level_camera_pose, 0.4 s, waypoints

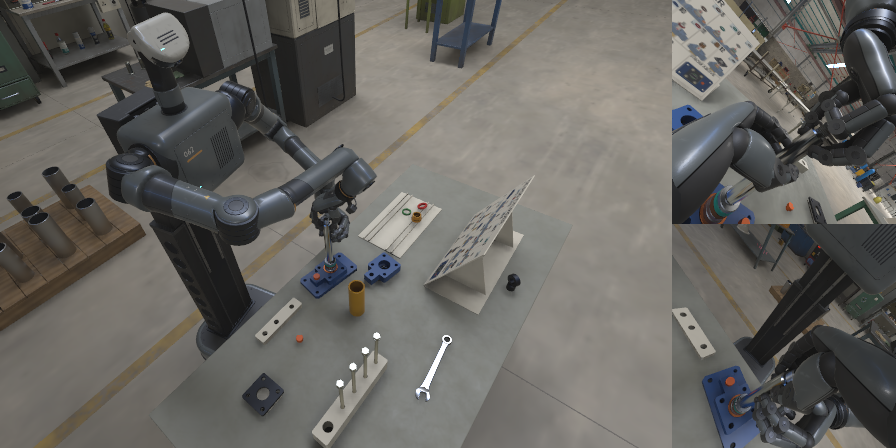R -75 815 815, -1 100 -1, -96 0 27, 17, tips 17 30 123, 25 61 124, 6 65 124, -13 40 61. L -71 861 824, -40 4 -92, -92 -1 40, 24, tips 17 -26 124, 25 -66 126, 6 -67 125, -14 -42 56. Base. Camera 1839, -4 70 71, 100 6 0
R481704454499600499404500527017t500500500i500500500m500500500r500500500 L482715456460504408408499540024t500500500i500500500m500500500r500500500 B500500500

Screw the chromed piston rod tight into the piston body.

R481704454499600499404500527003t501511497i500494498m500495498r500501496 L481717454459503409409499541029t500501500i500497500m500498500r500501505
